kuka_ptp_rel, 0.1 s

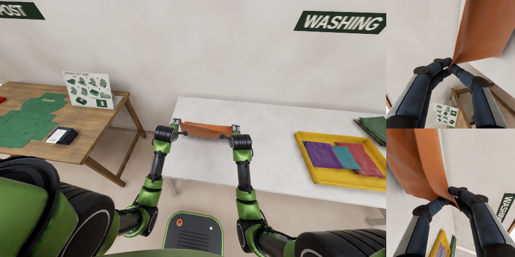R joints -10 2 117 -8 -87 12, 636 -168 224, 95 -6 -31, 31 -2 95, 0, tips 0 -5 146, 12 4 146, -12 5 148. L joints -6 0 121 -2 -89 4, 623 177 241, 95 -3 -31, -31 1 -95, 0, tips 0 5 146, 12 -5 148, -12 -4 148. Torso joints 642. Base. Head 8 52. Camera 108 10 861, 61 9 -79, 14 -99 0

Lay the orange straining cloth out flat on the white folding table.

R: PTP_REL {A1 -0.13, A2 -1.04, A3 0.48, A4 -0.07, A5 0.54, A6 0.19}
R: GRIP(0.2)
L: PTP_REL {A1 -0.08, A2 -1.09, A3 0.26, A4 -0.04, A5 0.83, A6 0.10}
